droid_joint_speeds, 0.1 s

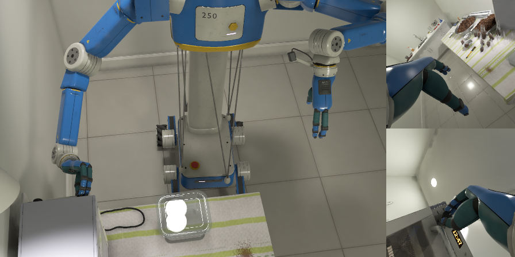R joints 11 48 -20 60 23 63 -1, 626 -442 304, 100 8 -1, -3 50 87, 18, tips 15 26 124, 21 58 125, 4 59 125. L joints 55 77 -32 127 69 -87 59, 516 229 488, 0 0 -100, -100 0 0, 96, tips 15 12 123, 21 -106 124, 4 -106 125. Torso joints 757. Base. Camera 1388 -198 1726, -57 6 -82, 7 100 2

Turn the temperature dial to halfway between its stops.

[-0.01, 0.05, -0.18, 0.09, 0.43, -0.03, -0.13, 0.97, 0.000, 0.000, 0.000, 0.000, 0.000, 0.000, 0.000, 0.000, 0.000, 0.01, 0.00, 0.00, 0.00, 0.00, 0.00, 0.00, 0.00, 0.000, 0.000, 0.000, 0.000, 0.000, 0.000, 0.000, 0.000, 0.000, -0.001, 0.000, 0.000, 0.00]
